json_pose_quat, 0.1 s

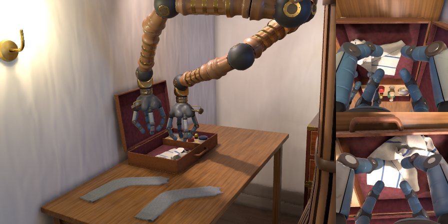R 628 -54 902, 0 3 -100, 81 58 2, 56, tips 0 -37 179, 38 0 179, 0 38 179, -38 0 179. L 750 64 969, -1 -7 -100, 80 59 -5, 55, tips 0 37 179, 37 0 179, 0 -38 179, -38 0 179. Base. Camera -35 1590 1484, 40 -88 -25, -92 -40 -5
{"right": {"position": [0.628, -0.054, 0.902], "rotation": [0.006, -0.458, -0.889, -0.016], "gripper": 0.056, "thumb": [0.000, -0.037, 0.179], "index": [0.038, 0.000, 0.179], "middle": [0.000, 0.038, 0.179], "ring": [-0.038, 0.000, 0.179]}, "left": {"position": [0.750, 0.064, 0.969], "rotation": [0.012, 0.450, 0.892, -0.035], "gripper": 0.055, "thumb": [0.000, 0.037, 0.179], "index": [0.037, 0.000, 0.179], "middle": [0.000, -0.038, 0.179], "ring": [-0.038, 0.000, 0.179]}, "base": [0.000, 0.000, 0.000]}

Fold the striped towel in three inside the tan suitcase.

{"right": {"position": [0.654, -0.078, 0.897], "rotation": [0.002, -0.474, -0.881, -0.011], "thumb": [0.000, -0.037, 0.178], "middle": [0.000, 0.039, 0.179]}, "left": {"position": [0.754, 0.058, 0.953], "rotation": [0.008, 0.462, 0.887, -0.031], "middle": [0.000, -0.038, 0.178]}}
